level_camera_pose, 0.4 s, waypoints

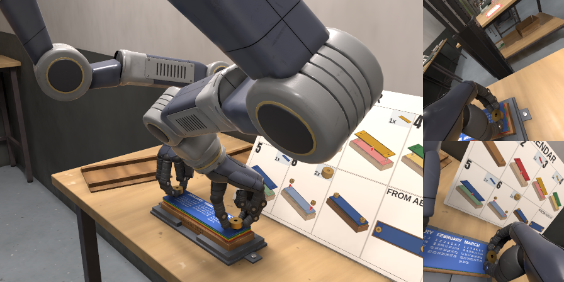R 41 384 673, 0 100 0, 93 0 38, 20, tips 16 27 125, 23 61 125, 6 62 125, -10 43 56, -22 42 51. L -75 382 804, 0 100 0, 60 0 80, 20, tips 16 -27 125, 23 -62 125, 6 -62 125, -10 -43 56, -22 -42 51. Base. Camera 441, 0 33 94, 100 1 0
R510596418500600500593500538020t500500500i500500500m500500500r500500500l500500500 L481596451500600500560500580020t500500500i500500500m500500500r500500500l500500500 B500500500

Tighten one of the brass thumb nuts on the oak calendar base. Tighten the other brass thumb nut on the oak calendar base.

R510596418500600501530499595032t498495500i500508501m500507500r500498504l501498505 L481596451500600501477499597032t500505499i500493500m500493500r500502506l500501504
